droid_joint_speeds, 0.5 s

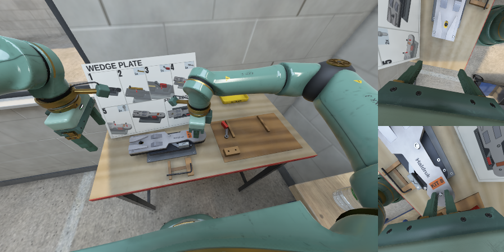R joints 94 30 -94 112 -128 104 157, 422 -90 82, 0 0 -100, 96 -29 0, 18. L joints 107 55 -92 121 133 -112 13, 412 227 167, 0 0 -100, -100 0 0, 88. Torso joints 314. Base. Head -10 52. Camera 149 -13 483, 61 -11 -79, -17 -98 0

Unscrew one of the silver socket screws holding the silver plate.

[0.12, -0.01, -0.14, 0.00, 0.14, -0.15, -1.01, 1.00, 0.00, 0.00, 0.00, 0.00, 0.00, 0.00, 0.00, 0.20, 0.000, 0.000, 0.000, 0.000, 0.00, 0.00]
